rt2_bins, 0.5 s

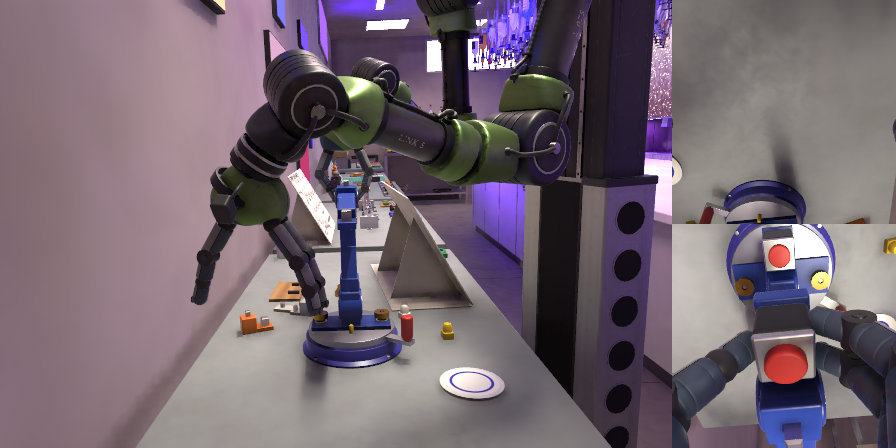R 381 -71 295, 2 15 -99, -96 27 3, 26, tips 0 -21 144, 12 21 146, -12 21 146. L 601 321 233, 0 0 -100, 86 -50 0, 126, tips 0 75 145, 12 -74 147, -12 -74 147. Base. Camera 643 881 415, -24 -95 -18, -97 25 -4

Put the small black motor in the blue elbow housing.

0 128 129 124 128 128 128 233 128 127 129 128 127 127 128 128 128 128 128 128 128 128 128 0 128 128 128 128 128 128 128 128 128 128 128 128
